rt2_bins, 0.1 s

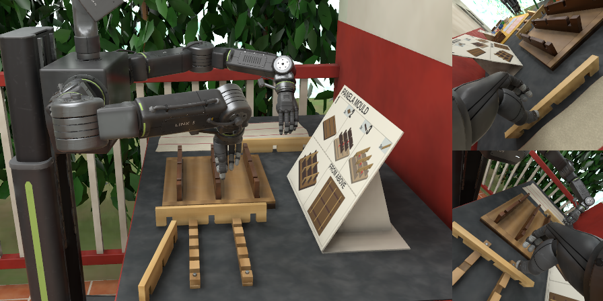R 419 -292 937, 0 0 -100, -12 99 0, 28, tips 13 19 105, 18 59 106, 3 59 106, -11 60 102, -23 62 92. L 586 224 875, -1 0 -100, -4 100 0, 28, tips 13 -19 104, 18 -60 106, 3 -59 106, -10 -60 102, -23 -61 92. Base. Camera 480 -1431 1392, -4 94 -34, 100 4 -1

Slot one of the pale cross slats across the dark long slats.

0 128 128 128 128 128 128 166 128 128 128 128 128 128 128 128 128 128 128 128 128 128 128 128 128 124 128 128 128 166 128 128 128 128 128 128 128 128 128 128 128 128 128 128 128 128 128 128
